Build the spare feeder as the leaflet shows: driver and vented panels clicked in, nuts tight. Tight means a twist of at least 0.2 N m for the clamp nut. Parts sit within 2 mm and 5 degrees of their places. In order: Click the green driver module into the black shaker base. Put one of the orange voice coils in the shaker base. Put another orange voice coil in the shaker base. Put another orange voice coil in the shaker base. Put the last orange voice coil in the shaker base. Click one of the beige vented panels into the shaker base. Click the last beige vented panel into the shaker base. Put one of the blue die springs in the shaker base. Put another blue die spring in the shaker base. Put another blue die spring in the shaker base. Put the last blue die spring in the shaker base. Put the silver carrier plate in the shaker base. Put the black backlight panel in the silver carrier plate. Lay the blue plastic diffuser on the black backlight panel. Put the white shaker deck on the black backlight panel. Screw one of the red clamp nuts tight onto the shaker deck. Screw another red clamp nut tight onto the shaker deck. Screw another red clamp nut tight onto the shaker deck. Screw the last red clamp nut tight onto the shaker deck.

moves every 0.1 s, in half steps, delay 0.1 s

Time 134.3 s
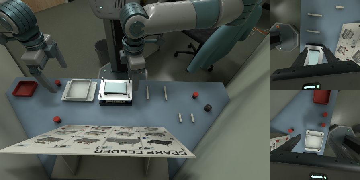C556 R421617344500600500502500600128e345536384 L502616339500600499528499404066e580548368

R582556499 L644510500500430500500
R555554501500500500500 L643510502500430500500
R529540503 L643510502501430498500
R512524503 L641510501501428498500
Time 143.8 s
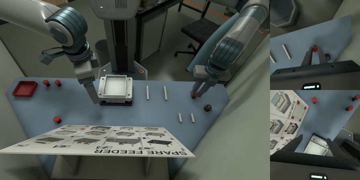C556 R457614326500600500462500593095e381536364 L576638339500600500599500486023e624559408

R373526435499432502460 L499496502
R373530435497434501482 L497484501
R378534438497436501500 L493468503500498500500
R388542445499448502500 L478446504500494500500e492474490
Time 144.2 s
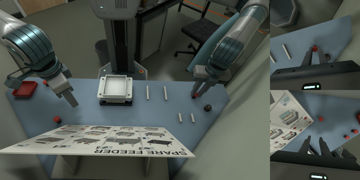C556 R437618315500600500431500572039e370542367 L576637338500600500599500486023e624559408

R404548453499460502500 L456430509500486500500
R433550467499476502500 L425424512500468500500
R458546479 L400430517500450500500
R481532492 L379440520500436500500
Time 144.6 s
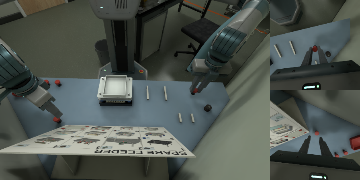C556 R421626307500600500415500552039e364548369 L570628339500600500600500494023e623555406

R491518499 L370450522500428500500
L365456523502422501500e439472426
R499502502 L363460522502420501500
L362462523502420501500
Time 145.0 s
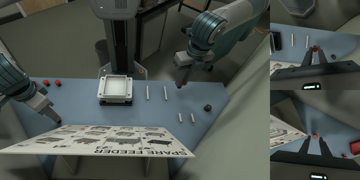C556 R419630306500600500414500551039e363551369 L550619342500600500595500531023e616551396

L363464522500420500500
L363464522500420500500
L363464522500420500500e407464426
L362466523499422502500e402464430
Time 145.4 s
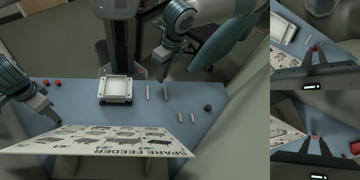C556 R419630305500600500414500551039e363551369 L528614345501600500572499569023e603546384

L364472524499428502500e397466434
L372486523499442502500e399478440
L387500521502458501500e407490448
L419516513502474501500e433502463
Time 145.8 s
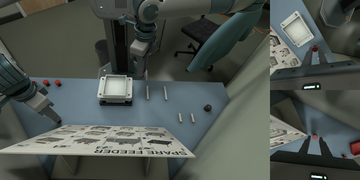C556 R419630305500600500414500551039e363551369 L506609348501600500539500592023e587540373

L451526508
L478524504
L492516504499498502500
hold
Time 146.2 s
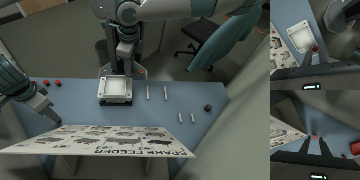C556 R419630305500600500414500551039e363551369 L495613350500600501528499596023e578540368

hold
hold
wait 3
L503500502
hold
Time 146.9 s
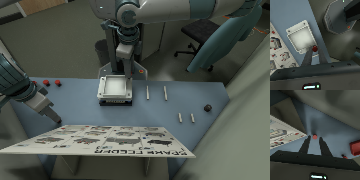C556 R419630305500600500414500551039e363551369 L495614350500600500528500596023e578541368

hold
R503498502
hold
hold
hold
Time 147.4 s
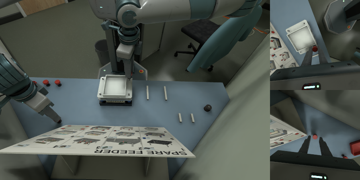C556 R419630305500600500414500551039e363551369 L495614350500600500528500596023e578541368

L499500502
L497504501
L497510501
L499514502
L501518503
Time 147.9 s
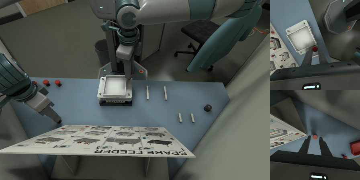C556 R419630305500600500414500551039e364551369 L495615350500600500528500596023e578542368

L501518503
hold
R499498502
hold
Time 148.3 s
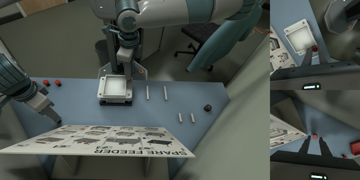C556 R419630305500600500414500551039e364551369 L495617350500600500527500596024e578543367

hold
L499502502500546500500
L499502502500590500500
L499502502500626500500
L501502503500640500500
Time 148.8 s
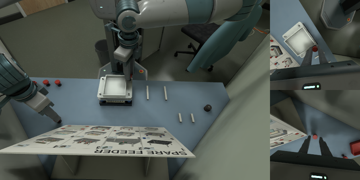C556 R419630305500600500414500551039e363551369 L495617350500600500553500585024e578544367

L501502503500644500500e501514498
L501502503500646500500
L501502503500646500500
L501502503500646500500
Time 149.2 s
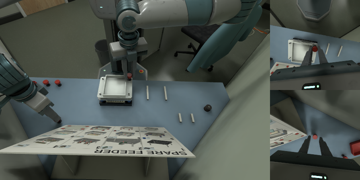C556 R419630305500600500414500551039e363551369 L495617350500600500595500531024e578546367

L501502503500646500500e497510498
L501502503500646500500
L502502501500646500500
L502502501500646500500
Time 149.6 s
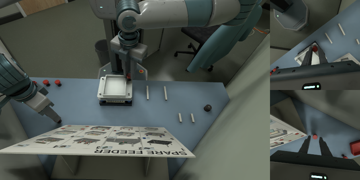C556 R419630305500600500414500551039e363551369 L495617350500600500583500444024e578547367

L502502501500646500500
L500502500500646500500
L500502500500646500500e497508498
L500502500500646500500
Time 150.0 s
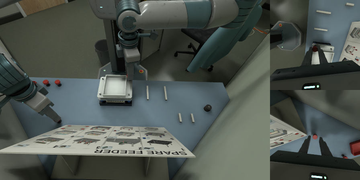C556 R419630305500600500414500551039e363551369 L495618350500600500516500401024e579550367

L500502500500646500500
L500502500500646500500
L500502500499646502500
L500502500499646502500
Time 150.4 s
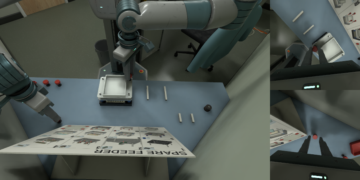C556 R419630305500600500414500551039e363551369 L495618350500600500439500421024e578551367

L500502500500646500500e497510498
L500502500500646500500
L499502502499646502500
L499502502499646502500
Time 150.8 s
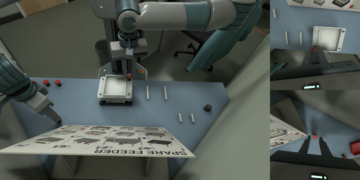C556 R419630306500600500414500551039e364551369 L495618350500600500401500490024e578552366

L499502502500646500500e498506499
L499502502500646500500
L499502502500646500500
L499502502500640500500
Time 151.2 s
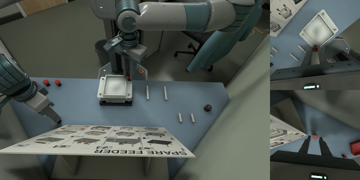C556 R419630305500600500414500551039e364551369 L495618350500600500424500565024e578553366

L499502502500602500500
L499502502500558500500
hold
hold
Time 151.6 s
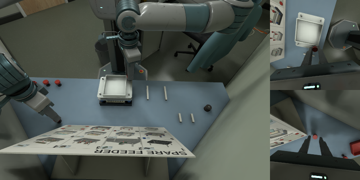C556 R419630305500600500414500551039e363551369 L495618350500600500468500595024e578554366

hold
hold
L499502502502494501510
L499502502502480501509
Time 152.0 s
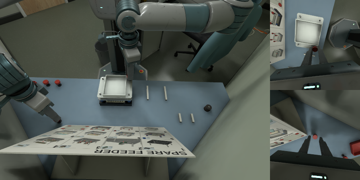C556 R419630305500600500414500551039e363551369 L495618350500600500469500595028e578554366

L499500502500440500500
L501496503500400500500e500494500
L501496503500372500500
L501496503500360500500
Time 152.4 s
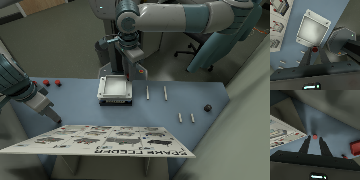C556 R419630305500600500414500551039e363551369 L495618350500600500438500578033e578554366

L501498503500354500500e500494500
L502498501500352500500
L502498501500352500500
L502498501500352500500e502492501
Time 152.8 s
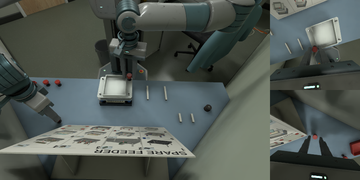C556 R419630305500600500414500551039e363551369 L495618350500600500400500508033e578553366

L501498503500352500500
L501498503500352500500
L501498503500352500500
L501498503500352500500
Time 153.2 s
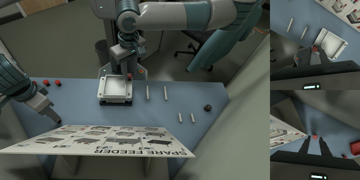C556 R419630305500600500414500551039e363551369 L495618350500600500427500432033e578551366

L501498503500352500500e496490499
L499498502498352499500
L500498500498354499500
L502498501498354499500
